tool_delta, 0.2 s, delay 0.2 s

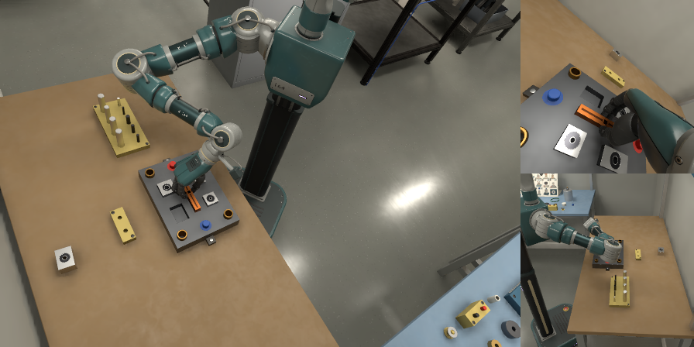R -14 926 533, 0 100 -2, -87 -1 -50, 12, tips 14 33 124, 23 60 125, 6 61 126, -10 43 56, -22 42 51. Base. Camera 980, 18 81 55, 98 -21 0

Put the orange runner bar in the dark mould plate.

R500499503500500500488t504530487i498484494m499486494r499500500l501499501 B500500500
